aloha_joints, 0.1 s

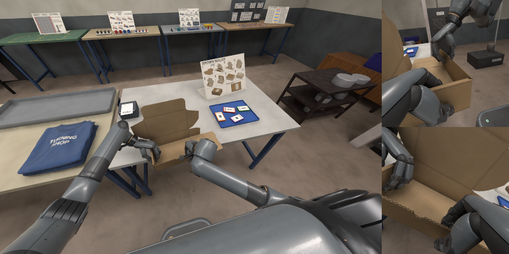R joints 0 32 -43 124 1 -73 56, 443 -89 854, -6 15 -99, 100 0 -6, 14, tips 18 25 124, 24 55 123, 6 56 123, -14 59 119. L joints 30 23 -24 73 86 -95 -49, 480 94 831, -52 -15 -84, -10 99 -12, 3, tips 20 -37 122, 24 -57 123, 6 -57 122, -13 -57 120. Torso joints 707. Base. Head -14 49. Camera 122 -18 1460, 64 -16 -75, -25 -97 0
[0.527, 0.402, -0.416, 1.267, 1.501, -1.651, -0.861, 0.04, 0.020, -0.037, 0.122, 0.024, -0.057, 0.123, 0.006, -0.057, 0.122, -0.013, -0.057, 0.120, -0.006, 0.551, -0.749, 2.162, 0.014, -1.282, 0.986, 0.15, 0.018, 0.025, 0.124, 0.024, 0.055, 0.123, 0.006, 0.056, 0.123, -0.014, 0.059, 0.119, 0.707, 0.000, 0.000, 0.000, -0.251, 0.852]

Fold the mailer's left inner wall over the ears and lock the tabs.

[0.550, 0.380, -0.419, 1.171, 1.518, -1.666, -0.870, 0.00, 0.022, -0.068, 0.106, 0.023, -0.042, 0.116, 0.006, -0.054, 0.120, -0.013, -0.055, 0.119, -0.120, 0.652, -0.589, 2.193, 0.247, -1.033, 0.914, 0.40, 0.017, 0.019, 0.124, 0.026, 0.076, 0.123, 0.006, 0.071, 0.124, -0.014, 0.071, 0.121, 0.706, 0.000, 0.000, 0.000, -0.252, 0.852]
